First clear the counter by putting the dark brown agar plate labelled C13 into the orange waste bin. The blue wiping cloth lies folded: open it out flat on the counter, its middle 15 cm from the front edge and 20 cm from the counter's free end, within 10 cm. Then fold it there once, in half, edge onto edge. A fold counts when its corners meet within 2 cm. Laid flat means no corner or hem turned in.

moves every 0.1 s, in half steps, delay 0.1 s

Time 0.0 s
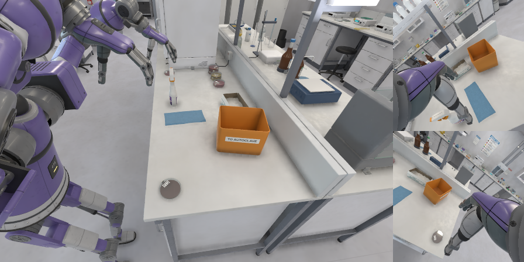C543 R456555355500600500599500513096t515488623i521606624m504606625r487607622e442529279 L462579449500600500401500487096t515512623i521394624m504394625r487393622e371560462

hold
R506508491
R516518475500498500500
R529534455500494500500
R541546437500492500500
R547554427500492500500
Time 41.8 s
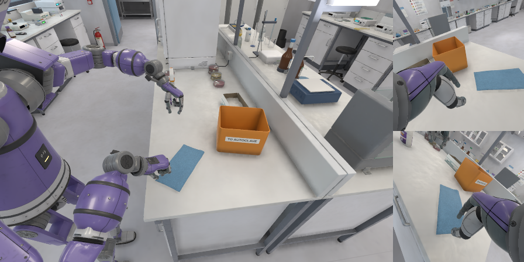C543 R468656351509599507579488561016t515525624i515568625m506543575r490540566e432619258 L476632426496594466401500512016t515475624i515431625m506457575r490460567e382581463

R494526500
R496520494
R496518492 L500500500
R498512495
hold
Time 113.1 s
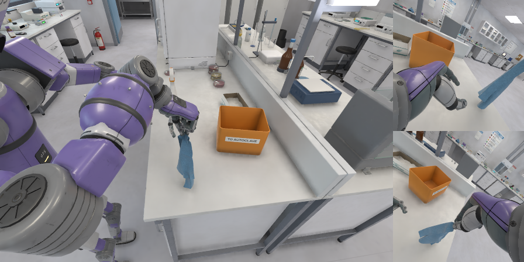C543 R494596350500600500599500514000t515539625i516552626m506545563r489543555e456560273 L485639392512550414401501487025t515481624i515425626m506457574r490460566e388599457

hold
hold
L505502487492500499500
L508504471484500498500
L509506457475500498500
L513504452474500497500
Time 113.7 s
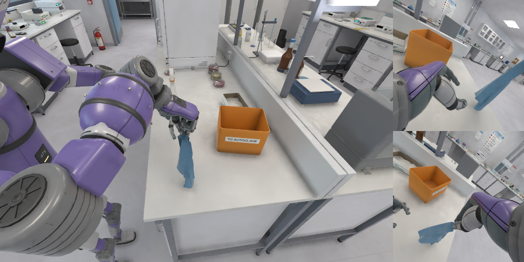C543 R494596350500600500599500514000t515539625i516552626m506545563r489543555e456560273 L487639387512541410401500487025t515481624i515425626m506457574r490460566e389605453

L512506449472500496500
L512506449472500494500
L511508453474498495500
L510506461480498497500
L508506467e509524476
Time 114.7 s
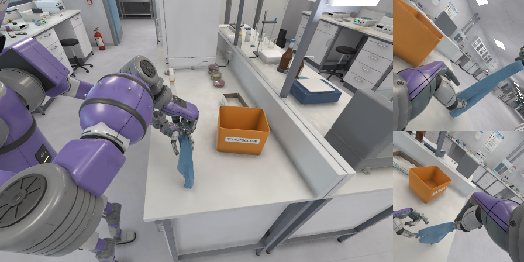C543 R494596350500600500599500514000t515539625i516552626m506545563r489543555e456560273 L491641367513517402401501487025t515481624i515425626m506457574r490460566e393623439

L503502486
hold
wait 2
L498500499t500496500i500505500
L497500497
L495502496t500496500i500505500
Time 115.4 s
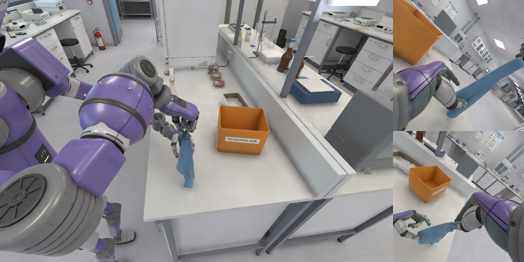C543 R494596350500600500599500514000t515539625i516552626m506545563r489543555e456560273 L491641365513518402401501487023t515479624i515427626m506457574r490460566e393623439

Lt500496500i500505500
L496500499t500496500i500505500
L497500497t500496500i500505500
Lt500496500i500506500
Lt500496500i500506500
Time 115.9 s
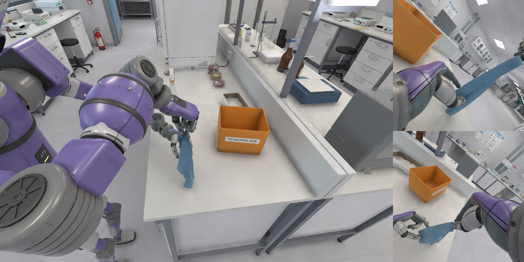C543 R494596350500600500599500514000t515539625i516552626m506545563r489543555e456560273 L490641364513518402401501487013t515474624i516434626m506457574r490460566e393623439

Lt500496500i500506500
Lt500496500i500506500
Lt500496500i501506500
Lt500496500i501506500
Lt500496500i501506500
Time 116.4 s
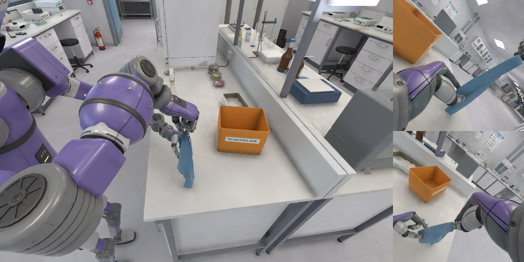C543 R494596350500600500599500514000t515539625i516552626m506545563r489543555e456560273 L490641364513518402401501487003t515468624i516443626m506457574r490460566e393623439

Lt500495500i501506499
Lt500495500i501506498
Lt500495500i501506498
Lt499494500i500504499
Lt500493499
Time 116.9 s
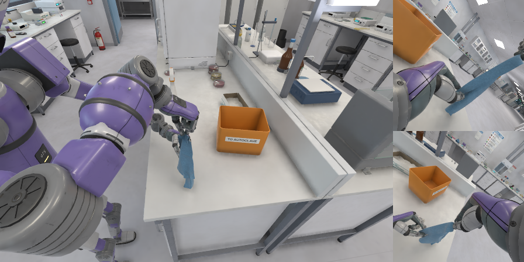C543 R494596350500600500599500514000t515539625i516552626m506545563r489543555e456560273 L490641364513518402401501487000t515464625i517448626m506457574r490460566e393623439

Lt500492499
Lt500494498i500503499
Lt501489497i501508498m500500499r500500499
Lt501485495i502513496m500500497r500500497
Lt501483494i502514495
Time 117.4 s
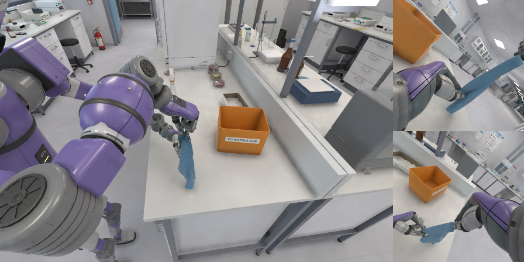C543 R494596350500600500599500514000t515539625i516552626m506545563r489543555e456560273 L490641364513518402401501487000t515463626i516448626m506457574r490460565e393623439

Lm500500497r500500497
Lm500500497r500500497
Lm500500497
Lm500500497r500500497
Lm500500497r500500497
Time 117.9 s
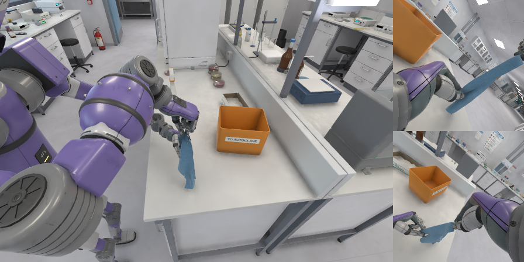C543 R494596350500600500599500514000t515539625i516552626m506545563r489543555e456560273 L490641364513518402401501487000t515463626i517449626m506457569r490460561e393623439

Lm500500497
Lm500500497r500499497
Lm500500497e493512491
Lm500499498e488524481
Lm500499498r500499499e485530476
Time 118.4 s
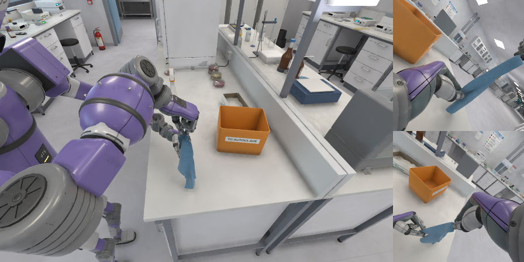C543 R494596350500600500599500514000t515539625i516552626m506545563r489543555e456560273 L490641364513518402401501487000t515463626i517449626m506456564r490459557e392626437

Lr500498499e485532471
Lm500499499e485534465
L499498502502500501500e486528469
R499502497 L495494507506500502500e491508495
R496504494 L493488514514500503500e498484525
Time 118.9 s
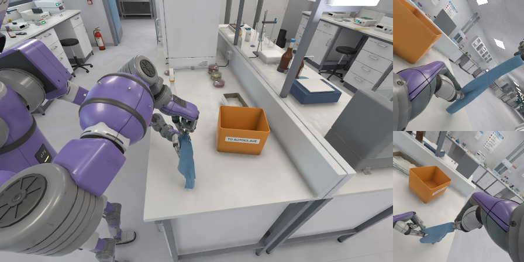C543 R494596350500600500599500514000t515539625i516552626m506545563r489543555e456560273 L490641364513519403401500487000t515463626i517449626m506455562r490457555e388632431

R493506489501500503500 L490480522522502504500e503458550
R490508488 L486474527528502506500
R490510486499500502500 L485472531530502506500
R488512485499500502500 L483472530531502507500
R488512485499500504500 L483470530534502506500
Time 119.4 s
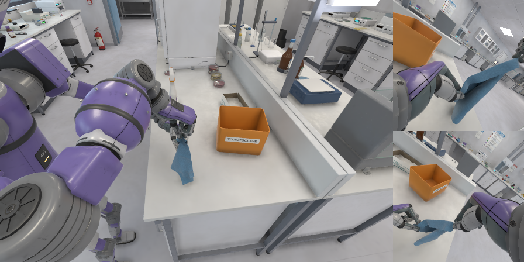C543 R491598347499600500599501513000t515539625i516552626m506545563r489543555e455561269 L486636371511540409401499488000t515463626i517449626m506455562r490457555e389619444

R488514487 L485468531534502506500
R490516488 L485468529534502506500
R489516490499500502500 L484468526533502508500
R488516492 L485466524533502508500
R487518493501500503500 L486464522533502508500
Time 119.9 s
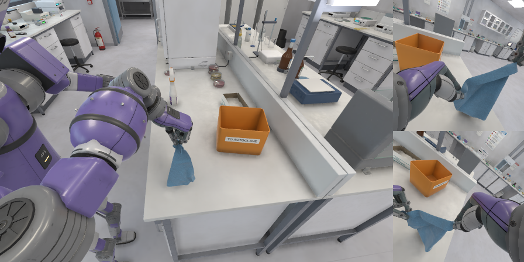C543 R488602344497600499599503514000t515539625i516552626m506545563r489543555e454563266 L482629379507566425401497488000t515463626i517449626m506455562r490457555e391608451

R487520495501500504500 L486462521534504506500
R486520497 L485462518534504506500
R485522499499500502500 L486462516531502507500
R485522499499500502500 L486460516531502507500
R485520499 L486464514530502506500
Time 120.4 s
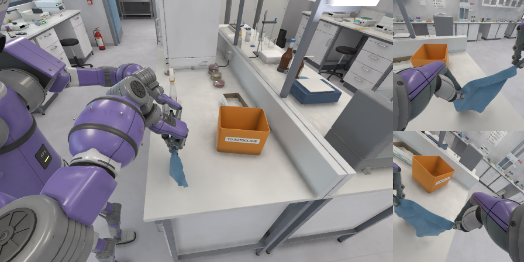C543 R485607343494600499599506513000t515539625i516552626m506545563r489543555e454566264 L478620385501586448401495489000t515463625i517449626m506455562r490457555e397599453

R487518500499500502500 L490468511528502506500
R491514501 L493476508520502503500
R495510502 L496484505512502502500
L497494503506500502500
hold
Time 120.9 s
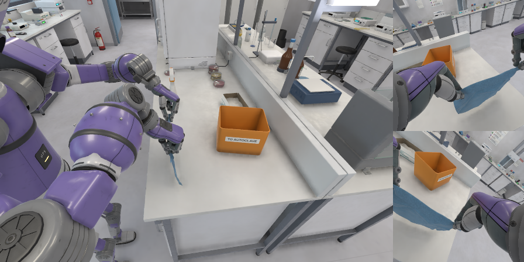C543 R482611343493600499599507513000t515539625i516552626m506545563r489543555e454567265 L476614389498594465401494489000t515463625i517449626m506455562r490457555e402595452

hold
hold
hold
hold
hold
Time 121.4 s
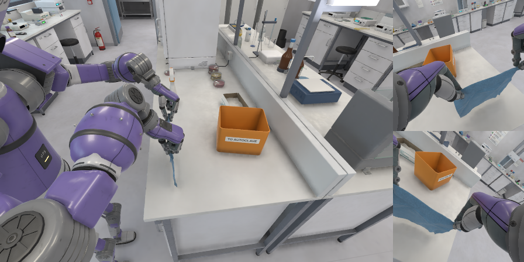C543 R482611343493600499599507514000t515539625i516552626m506545563r489543555e454567265 L476614389498594465401493489000t515463625i517449626m506455562r490457555e402595452

hold
hold
hold
hold
hold
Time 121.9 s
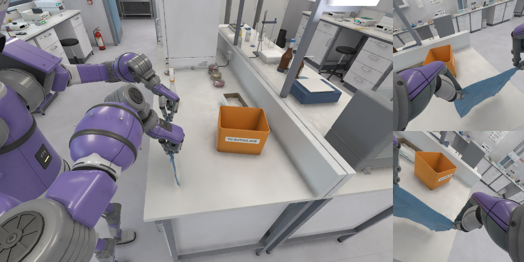C543 R482611343493600499599507514000t515539625i516552626m506545563r489543555e454567265 L476614389498594465401493489000t515463625i517449626m506455562r490457555e402595452

hold
hold
hold
hold
hold
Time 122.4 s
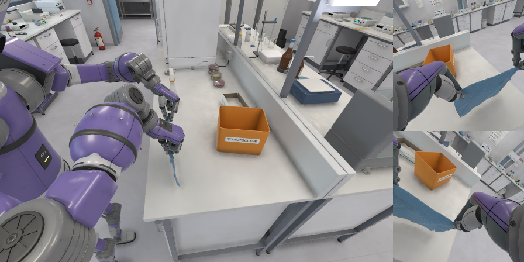C543 R482611343493600499599507514000t515539625i516552626m506545563r489543555e454567265 L476614389498594465401493489000t515463625i517449626m506455562r490457555e402595452

hold
hold
hold
hold
hold
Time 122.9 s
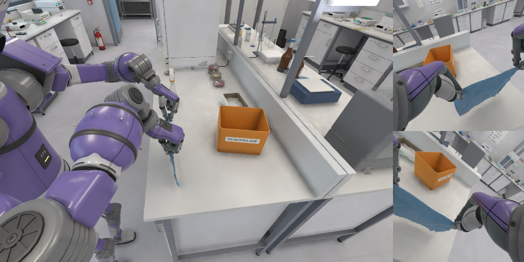C543 R482611343493600499599507514000t515539625i516552626m506545563r489543555e454567265 L476614389498594465401493489000t515463625i517449626m506455562r490457555e402595452

hold
hold
hold
R484500496499500504500 L484500496499502504500
R466502494499500510500 L466502494499504508500
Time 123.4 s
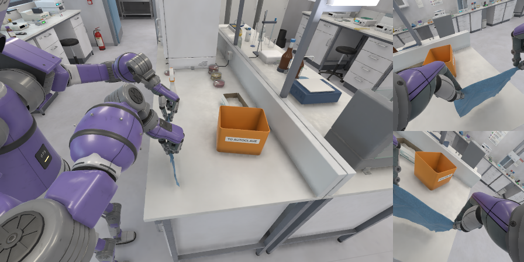C543 R481611343492600499599508514000t515539625i516552626m506545563r489543555e454567264 L475614388497594465401493489000t515463625i517449626m506455562r490457555e402595453

R446502491499500515500 L445502493500506513500
R433504491498500518500 L433504491498506516500
R428504489497500520500 L428504489497506520500
R426504488496500522500 L425504490497506520500
R426504488496500522500e499494497 L425504490497508520500
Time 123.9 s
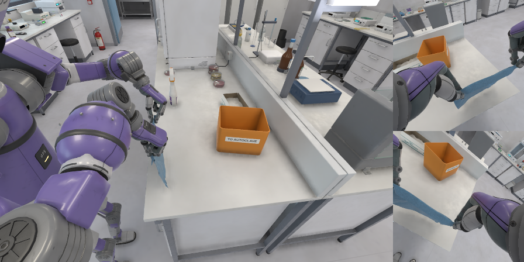C543 R463612340477597497596523513000t515539625i516552626m506545563r489543555e453567263 L457614386482592464403478495000t515463625i517448626m506455562r490457555e396593456

R425504490496500522500 L425506490497508520500e473482516
R426504488496500522500 L427504491497508520500
R429506490497500520500 L431506490497506520500
R443522492496500516500 L443522492498506516500
R463538495499500510500 L463538495499504510500
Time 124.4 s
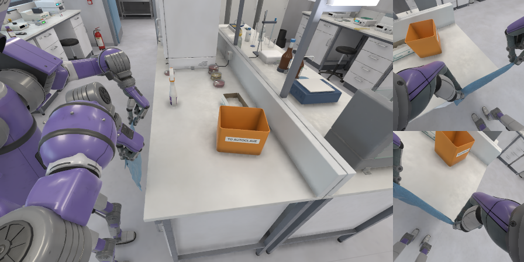C543 R444614338461592495591540512000t515539625i516553626m506545563r489543555e453568263 L438617384465586464407463501000t515463625i517448626m506455562r490457555e389590459

R482550498 L482550498
R496556499 L496556499
R508552501499500496500 L508550501499498496500
R520542503502500488500 L520542503502496488500
R534528506504500478500 L534530506504492478500
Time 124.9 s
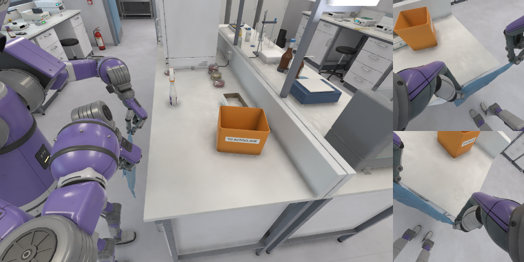C543 R444627338462592495591538512000t515539625i516553626m506545563r489543555e453576262 L437630384466587464407464501000t515463625i517448626m506455562r490457555e384593460

R545518505504500470500 L544518507504490472500
R550512507504500465500 L550510507505488468500
R550510507504500465500 L552510508505488468500
R554510509507500464500 L555512507504488465500
R554512509506500466500 L552512508503488467500
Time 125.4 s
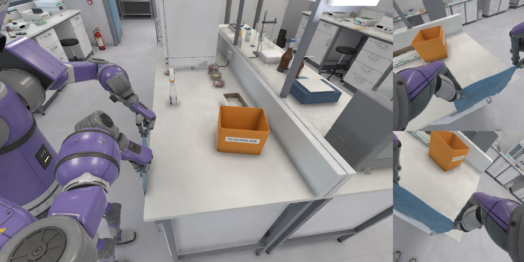C543 R458631340490600499599510514000t515539625i516552626m506545563r489543555e453577262 L452634386495594465401491490000t515463625i517448626m506455562r490457555e382596459

R555514507503500474500 L554514509502490475500
R559518508502500482500 L561516509504494484500
R567522509501500490500 L567520509501496490500
R569522510502500494500 L569522510500498494500
R569522510501500496500 L569524510501498496500e533520480
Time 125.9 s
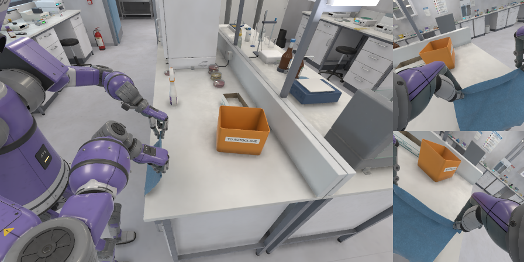C543 R475636342505600500599495514000t515539625i516552626m506545563r489543555e453580263 L468639388510594467401505485000t515463625i517448626m506455562r490457555e387604455

R569524510501500496500 L569522510501498496500e537518479
R569522510501500496500 L569520510
R567526509501500496500 L569524510499498496500
R569520510502500494500 L571522510500498494500
R567522509 L567524509
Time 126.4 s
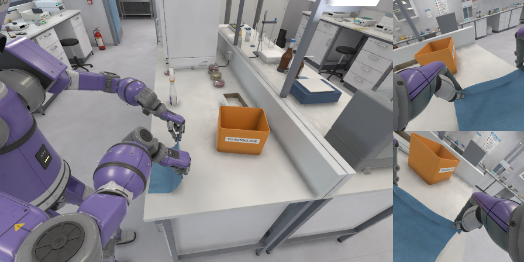C543 R493642344508600501599492514000t515539625i517552626m506545563r489543555e454582266 L487645390513594467402508484000t515463625i517448626m506455562r490457555e396609449

R555518507501500496500 L555518507501498496500
R538514505501500496500 L538512505
R520506503 L520506503
hold
hold
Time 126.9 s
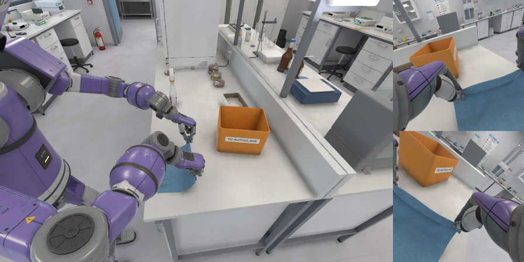C543 R502645345510599501599490513000t515539625i517552626m506545563r489543555e455584269 L496648391515594468402510483000t515463625i517448626m506455562r490457555e401611445

hold
hold
R481506500 L481504500
R461512501499500502500 L460510500499502502500
R445518499499500504500 L442516501499502504500
R439518499500500506500 L436518500500502506500
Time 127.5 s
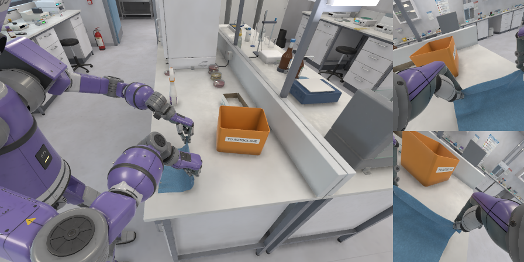C543 R497646346509600501599490514000t515539625i517552626m506545563r489543555e454585268 L490649391514594468402509484000t515463625i517448626m506455562r490457555e396611447

R437520499500500506500 L435520498500502506500
R437520499497500508500 L435520498500502506500e460484524
R439522499497500508500 L437520497498502506500
R441520500499500508500 L439520497497502508500
R442522496499500508500 L444520497499502508500
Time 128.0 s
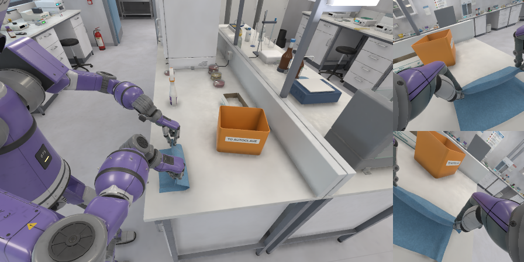C543 R480651345504600500599496514000t515539625i516552626m506545563r489543555e453589267 L473654391509594467401504485000t515463625i517448626m506455562r490457555e386608453

R444520495498500506500 L448520496499504508500
R451526495498500506500 L453526496
R461530497500500506500 L463530497499502504500
R481532500 L479530499
R498532499 L496528499
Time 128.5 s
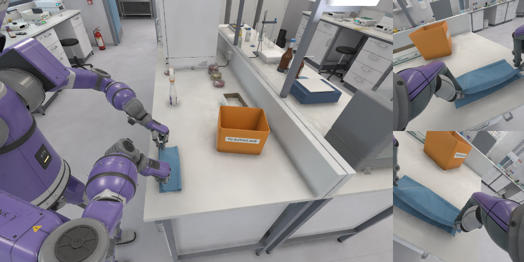C543 R468658344498600500599502513000t515539625i516552626m506545563r489543555e451594267 L461660390504594466401499487000t515463625i517448626m506455562r490457555e379607455

R510530501 L506524500499500502500
R514526503 L510518501
R514522503 L508514501
R510518501 L506512502
hold
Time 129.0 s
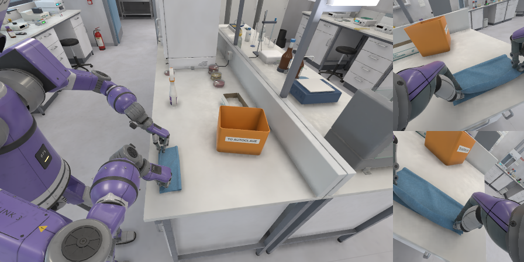C543 R470665345498600500599502513000t515539625i516552626m506545563r489543555e451597268 L463666390503594466401498487000t515463625i517448626m506455562r490457555e380610453

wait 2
Ri502486495
Rt501509496i502492497m500500502r501499502 Lt501489496i501507497m500501503r500501502
Rt500498498i499504499m500499507r501499505 Lt500501498i499493500m500502507r500503506
Rt500491499i499513500m500499507r501498509 Lt500508499i499487500m500501507r500501507
Rt500490499i498517500m500500506r500498508 L498500499t500510500i498487500m500502506r500502508
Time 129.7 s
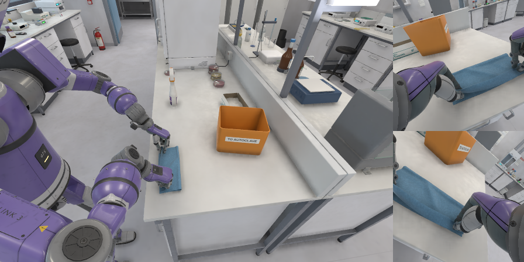C543 R471666345498600500599502513000t515537624i517553626m506544567r490542559e451597268 L463666391503594466401498487000t515462624i516446625m506456567r490459559e380610453

Rt500489500i499513499m500500506r500499505 Li499490500m500500502
Rt500491500i499504500m500499504r500500503 L500500500t500504500i499496500m500500502r500501504
Rt500496500m500500502 Lm500500502
Rt500502500i500501500m500500501r500500501 Lm500500502
Rt501509499i501497499m500500499r500500499 Lm500500502
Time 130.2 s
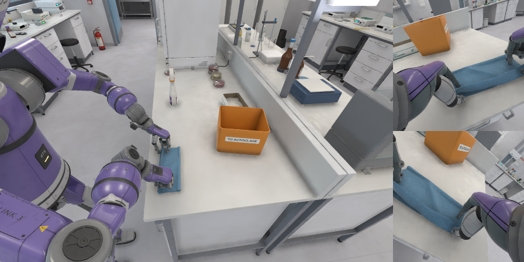C543 R471666345498600500599502513014t515525624i515566625m506543574r490541566e451597268 L463666391503594466401498487011t515472624i515435625m506457572r490460566e380610453

R498500499t500513498i501493498m500500497r500500497 L498500499m500499502
Rt501513498i501491498
Rm500500497r500500497
R498500499t500504499m500500497r500500497 L498500499
Rt500499500i500501500m500500497
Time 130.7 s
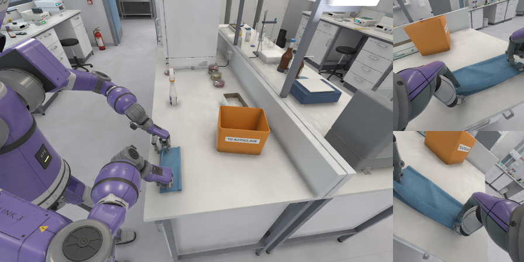C543 R470666345498600500599502513000t516540622i516558623m506543570r490541563e451597268 L462666390503594466401498487011t515472624i515434626m507456574r490460566e380610453

Rt499497501i499503501m500500497r500500497
R498498499t499496502i499504502r500501498 L498498499
R498488499t499496502i499504502 L498486499
R500474500m500500501r500500501e506480500 L500474500
R502460501t500499500i499500500m500500503r500500502 L501462503
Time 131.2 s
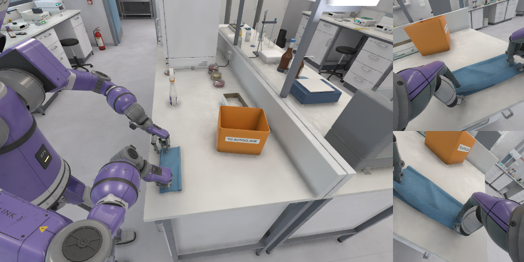C543 R470664345498600500599502514002t515536624i516562625m507543567r490541559e451595268 L462664390503594466401498487011t515472624i515434626m507456574r490460566e380609454

R500454500t500493500i499503500m500500506r500499506 L500456500
R500458500 L500456500
R500464500m500500505r500499504 L500462500
R500478500i500501500 L500478500
hold
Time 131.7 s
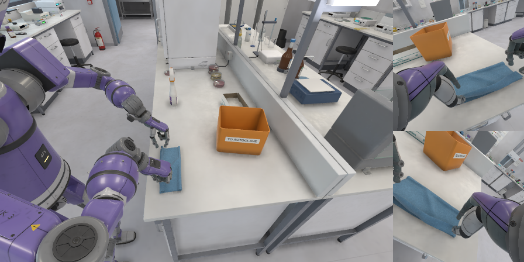C543 R470654345498600500599502513010t515529624i515565625m507543574r490540565e452590267 L462654390503594466401499487011t515472624i515434626m507456574r490460566e381605456

hold
hold
R503484492 L500490513500504500500
R504466484 L501480526500506500500
R505452474 L504470542501508498500
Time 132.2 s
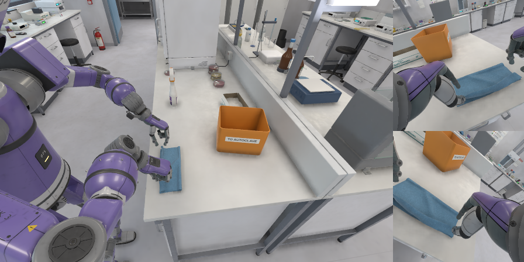C543 R470650343498600500599502514010t515529624i515566625m507543575r490540566e452587265 L462652393502594466401498490011t515472624i515434626m507456574r490460566e380602457

R508448467 L507470551501510498500
R517448459 L514472567500514500500
R523456455 L521480578500514500500
R526460450 L527484586501514498500
R528458451 L528486589501514498500
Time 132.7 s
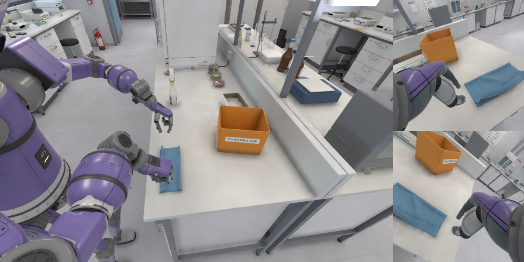C543 R475638332498600500599502514010t515529624i515566625m507543575r490540566e449579253 L466645411499594466400499501011t515472624i515434626m507456574r490460566e376591462

R528460451 L528486589500516500500
R525462454 L525486583500516500500
R520470462 L519488564499512497500
R514480473 L514492545501508498500
R510488484 L508496524
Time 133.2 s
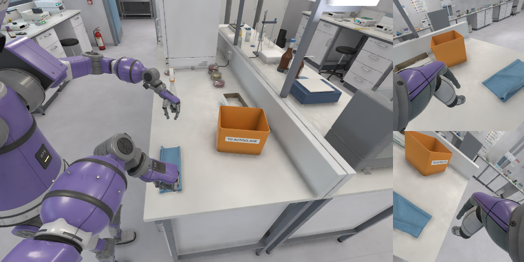C543 R480629322498600500599502514010t515529624i515566625m507543575r490540566e443574244 L472642430496594466401500512011t515472624i515434626m507456574r490460566e377589462

R504496495
L500502500500500500500
hold
hold
L496504482500496500500t500502500i500498500
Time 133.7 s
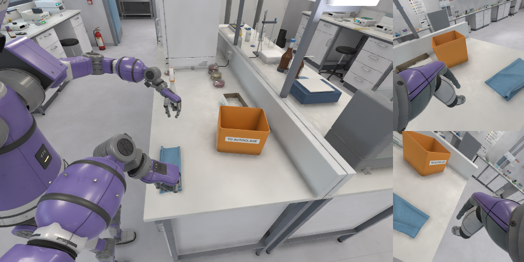C543 R481628321498600500599502513010t515529624i515566625m507543575r490540566e442573243 L473642431496594466401501513011t515472624i515434626m507456574r490460566e378589462

L491512459500492500500
L485520435500488500500
L480524419500484500500
L477526409499484502500
L480526408499484502500
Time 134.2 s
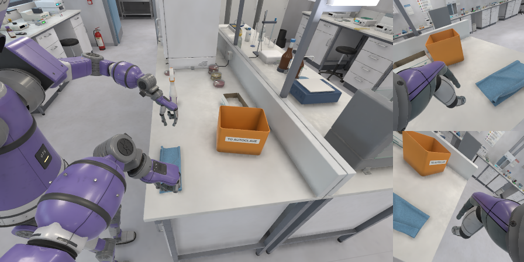C543 R481628321498600500599502513010t515529624i515566625m507543575r490540566e442573243 L469647413499594466400500502014t515474624i515433626m506456574r490460566e377591461

L479528410500482500500e515536486
L480526412500482500500
L484524426500484500500
L488528445500488500500
L493536468
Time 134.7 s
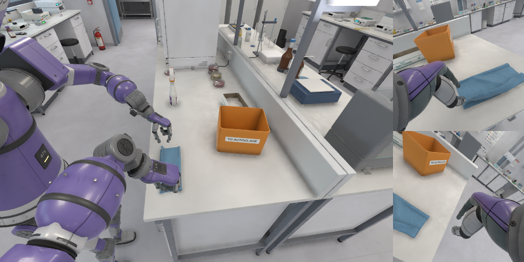C543 R481628321498600500599502513010t515529624i515566625m507543575r490540566e442573243 L464654393504594466401500488014t515474624i515433626m506456574r490460566e381603456

L497540486
L499536497
L500528500
L499522502
L500520500
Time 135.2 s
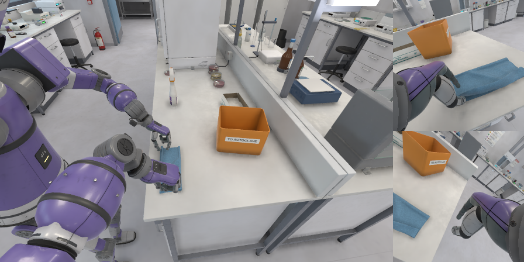C543 R481628321498600500599502513010t515529624i515566625m507543575r490540566e442573243 L463662391504594466401500487014t515474624i515433626m506456574r490460566e380608454

hold
L500504500
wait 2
Lt500495500i500506500
hold
Lt500495500i500506500
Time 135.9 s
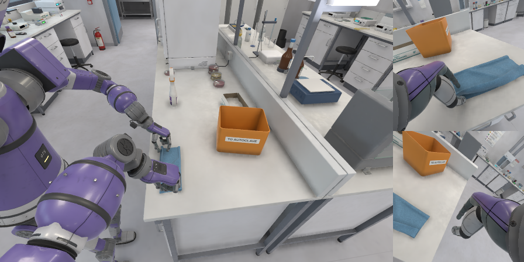C543 R481628321498600500599502513010t515529624i515566625m507543575r490540566e442573243 L463664391504594466401500487011t515472624i515435626m506456574r490460566e380609454

Lt500496500i501506500
Lt500496500i501506500
Lt500496500i501506500
Lt500496500i501506500
Lt500496500i501506499
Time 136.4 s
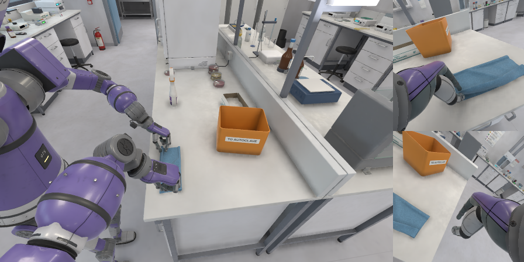C543 R481628321498600500599502513010t515529624i515566625m507543575r490540566e442573243 L463664391504594466401500487000t515465624i516444626m506456574r490460566e380608454

Lt500496500i501505499
Lt500496500i501506499
Lt500495500
Lt500494500
Lt500492499i500506498
